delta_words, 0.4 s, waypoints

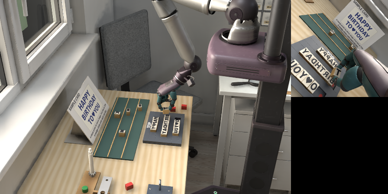R 91 910 1431, 0 100 0, -99 0 -11, 11, tips 15 29 124, 15 65 125, 6 45 63, -10 42 56, -22 42 51. Base. Camera 986, 0 51 86, 100 0 0

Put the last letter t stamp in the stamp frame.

R right 47 down 7 near 1 cw 15 close 11t501514496i502487496m500500501r500500500l501500500 B500500500
